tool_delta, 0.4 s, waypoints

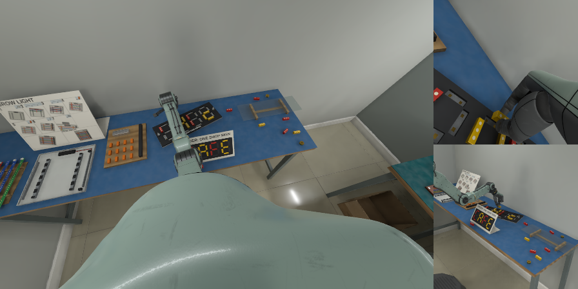R -284 731 676, 15 98 9, -48 0 87, 1, tips 20 40 149, 22 69 151, 8 53 81, -13 50 71. Base. Camera 799, 0 86 51, 100 0 0

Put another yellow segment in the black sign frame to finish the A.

R504501523499500500499t501505499i501494498m500500501r500500500
